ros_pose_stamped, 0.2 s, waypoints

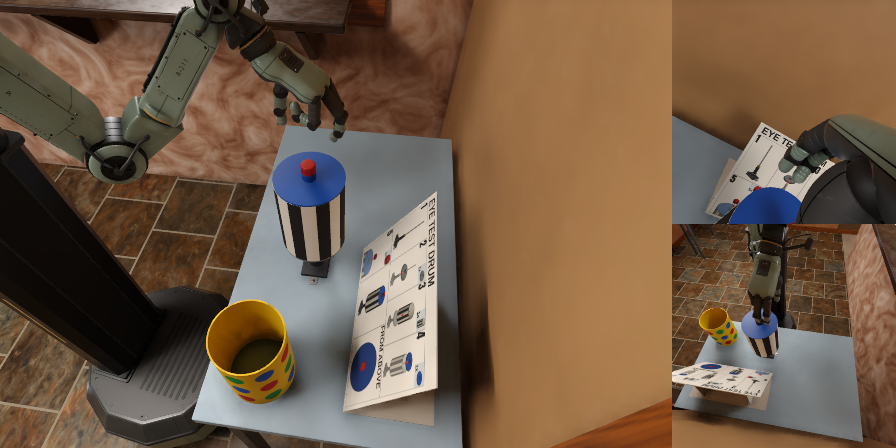R 529 258 1186, 0 -1 -100, 100 -7 0, 92, tips 19 1 149, 31 112 150, 8 112 150, -13 48 80. Camera 760 -339 1715, -17 57 -80, 96 27 -1
pose: {position: {x: 0.5293, y: 0.2585, z: 1.1857}, orientation: {x: 0.732, y: 0.681, z: -0.001, w: 0.003}}
gripper: {position: 0.0921}
thumb: {thumb_x: 0.0189, thumb_y: 0.0007, thumb_z: 0.1489}
index: {index_x: 0.0309, index_y: 0.1120, index_z: 0.1500}
middle: {middle_x: 0.0084, middle_y: 0.1119, middle_z: 0.1499}
ring: {ring_x: -0.0134, ring_y: 0.0483, ring_z: 0.0796}

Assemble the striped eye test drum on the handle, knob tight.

pose: {position: {x: 0.5217, y: 0.2964, z: 1.1906}, orientation: {x: 0.702, y: 0.712, z: -0.001, w: 0.003}}
gripper: {position: 0.1109}
thumb: {thumb_x: 0.0200, thumb_y: -0.0103, thumb_z: 0.1489}
index: {index_x: 0.0309, index_y: 0.1220, index_z: 0.1500}
middle: {middle_x: 0.0084, middle_y: 0.1219, middle_z: 0.1499}
ring: {ring_x: -0.0134, ring_y: 0.0483, ring_z: 0.0790}
